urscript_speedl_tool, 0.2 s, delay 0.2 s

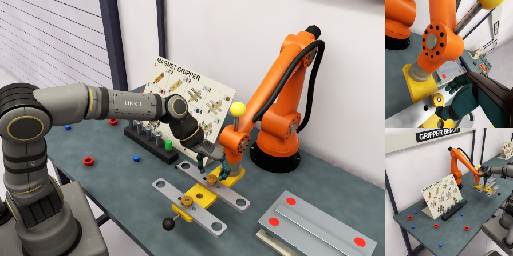R 59 587 590, 0 100 0, 95 0 -33, 39, tips 13 14 104, 18 64 105, 4 67 105. Base. Camera 782, 1 60 80, 100 -1 0

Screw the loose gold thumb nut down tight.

speedl(in_tool([0.003, 0.003, 0.039, 0.00, 0.00, 0.00]), a=5)
rq_move(116)
set_thumb([0.000, 0.000, 0.000])
set_index([0.000, 0.000, 0.000])
set_middle([0.000, 0.000, 0.000])
set_base([0.000, 0.000, 0.00])
